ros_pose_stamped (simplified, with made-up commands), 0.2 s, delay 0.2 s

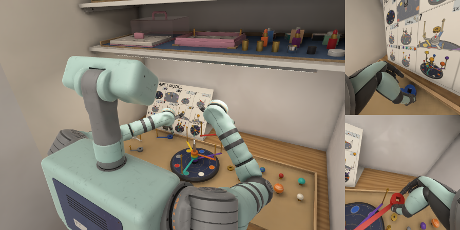R 549 -75 209, 19 31 -93, 85 -52 0, 17, tips 14 17 104, 14 57 105, 5 38 52. L 647 279 54, 32 -12 -94, -35 -94 1, 34, tips 13 -8 105, 13 -71 106, 5 -37 62. Base. Camera -220 -345 737, 72 50 -48, 54 -84 -6
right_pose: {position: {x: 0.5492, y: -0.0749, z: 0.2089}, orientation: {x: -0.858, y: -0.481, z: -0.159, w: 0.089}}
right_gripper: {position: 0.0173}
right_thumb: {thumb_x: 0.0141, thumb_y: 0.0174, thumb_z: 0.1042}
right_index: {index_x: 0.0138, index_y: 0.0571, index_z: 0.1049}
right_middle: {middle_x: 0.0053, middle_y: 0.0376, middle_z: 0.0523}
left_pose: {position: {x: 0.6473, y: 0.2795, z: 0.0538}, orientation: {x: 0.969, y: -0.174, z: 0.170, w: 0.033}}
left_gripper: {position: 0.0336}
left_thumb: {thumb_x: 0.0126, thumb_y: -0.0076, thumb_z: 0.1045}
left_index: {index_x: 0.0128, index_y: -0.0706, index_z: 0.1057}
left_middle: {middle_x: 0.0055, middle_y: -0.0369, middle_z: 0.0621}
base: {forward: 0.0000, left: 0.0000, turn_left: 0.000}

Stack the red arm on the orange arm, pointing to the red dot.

right_pose: {position: {x: 0.5182, y: -0.0008, z: 0.2072}, orientation: {x: -0.826, y: -0.532, z: -0.154, w: 0.102}}
right_gripper: {position: 0.0022}
right_thumb: {thumb_x: 0.0183, thumb_y: 0.0536, thumb_z: 0.0891}
right_index: {index_x: 0.0185, index_y: 0.0248, index_z: 0.0884}
right_middle: {middle_x: 0.0053, middle_y: 0.0376, middle_z: 0.0522}
left_pose: {position: {x: 0.6473, y: 0.2795, z: 0.0539}, orientation: {x: 0.969, y: -0.174, z: 0.170, w: 0.033}}
left_gripper: {position: 0.0339}
left_thumb: {thumb_x: 0.0128, thumb_y: -0.0072, thumb_z: 0.1044}
left_index: {index_x: 0.0128, index_y: -0.0705, index_z: 0.1057}
left_middle: {middle_x: 0.0055, middle_y: -0.0369, middle_z: 0.0617}
base: {forward: 0.0001, left: 0.0002, turn_left: 0.000}
